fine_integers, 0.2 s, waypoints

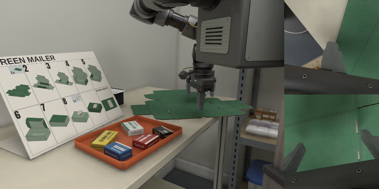R 558 -71 50, 0 0 -100, -7 -100 0, 110. L 361 31 52, 0 -1 -100, 100 -7 0, 0. Base. Camera -412 444 308, 95 -22 -23, -23 -97 -1
55839,-7117,5022,-31361,1026,16,11000,36127,3060,5228,22955,21363,-27,0,0,0,0

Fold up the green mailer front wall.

55884,-7060,2526,-31359,1177,-2,11000,36182,3128,2904,23073,21274,66,0,3,0,0
